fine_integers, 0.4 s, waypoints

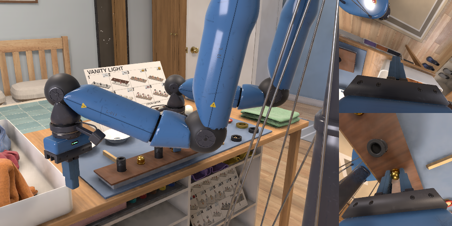R 410 -39 852, 0 0 -100, 89 -46 0, 24. L 370 420 930, 0 0 -100, 0 100 0, 0. Base. Camera -226 811 1319, 58 -75 -31, -79 -61 0
40957,-3930,85227,-26866,-16252,11,2430,36967,42023,92964,16,-31394,-25,0,0,0,0

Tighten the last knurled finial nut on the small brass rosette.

40898,-3982,85195,-28018,-14169,14,14,36973,42023,92966,16,-31394,-25,0,10,12,3
